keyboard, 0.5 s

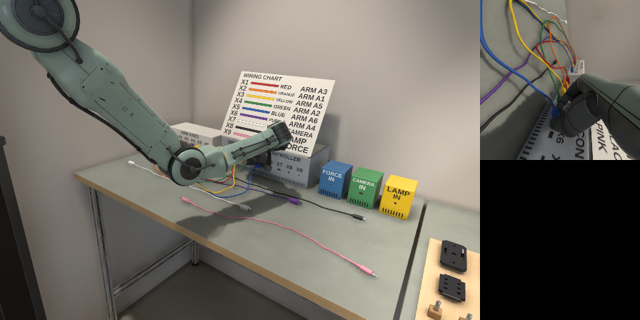R 93 431 1104, 32 72 62, -87 -4 49, 13, tips 21 34 149, 22 79 150, 8 53 81, -14 50 73. Base. Camera 493, 2 36 93, 100 -4 0

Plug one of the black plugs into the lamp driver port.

> a9 r27 s14 x1 index 0 -2 0 middle -1 0 4 ring 0 0 3
